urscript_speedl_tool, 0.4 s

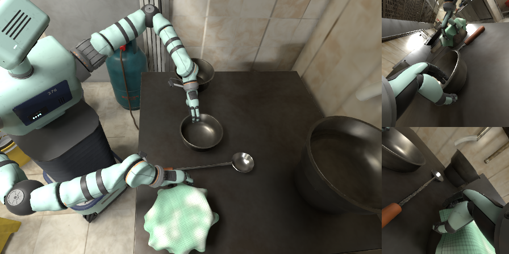R 17 739 293, 21 98 2, 97 -21 9, 44, tips 13 11 104, 18 68 105, 4 68 105. L 64 755 603, 8 97 -24, -31 25 92, 38, tips 13 -14 104, 18 -65 105, 3 -65 105. Camera 1613, 6 81 59, 100 -7 0

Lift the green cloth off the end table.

speedl(in_tool([0.000, 0.000, 0.000, 0.00, 0.00, 0.00]), a=5) # right
rq_move(160) # right
set_thumb([0.000, 0.016, 0.000]) # right
set_index([0.000, -0.019, 0.000]) # right
set_middle([0.000, -0.019, 0.001]) # right
speedl(in_tool([-0.021, -0.006, 0.002, 0.00, 0.00, 0.00]), a=5) # left
rq_move(174) # left
set_thumb([0.000, -0.016, 0.000]) # left
set_index([0.000, 0.014, 0.000]) # left
set_middle([0.000, 0.018, 0.000]) # left
